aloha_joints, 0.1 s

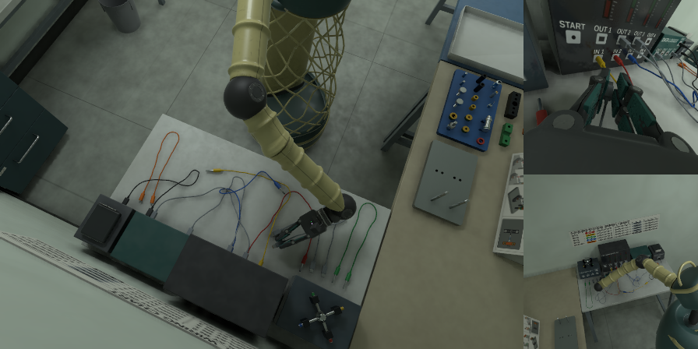R joints 81 29 58 68 41 101 136, 884 -441 68, 14 -93 -34, -99 -15 0, 15. Torso joints 830. Base. Camera 983 -580 1175, -30 13 -95, 34 94 2
[1.409, 0.506, 1.015, 1.193, 0.722, 1.757, 2.371, 0.13, 0.830, 0.000, 0.000, 0.000]

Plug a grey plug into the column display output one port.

[1.449, 0.560, 0.974, 1.293, 0.649, 1.695, 2.354, 0.07, 0.830, 0.000, 0.000, 0.000]
